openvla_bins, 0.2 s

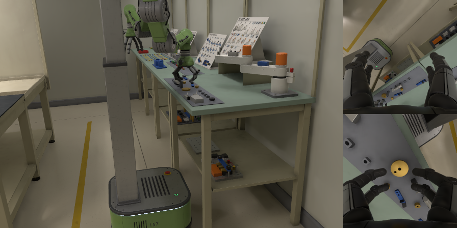R 85 -191 1766, 4 95 31, -93 -8 36, 50, tips 18 -34 133, 18 32 131, -18 32 131, -18 -32 131. L -258 -433 2062, 5 95 30, 52 -28 80, 126, tips 18 74 147, 18 -74 147, -18 -74 147, -18 74 147. Base. Camera 1196, -4 -95 -30

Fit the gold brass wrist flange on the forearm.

128 128 128 128 128 128 84 128 129 129 128 126 128 128 125 127 128 130 128 128 128 128 128 128 128 255 128 128 128 128 128 128 128 128 128 128 128 128 128 128 128
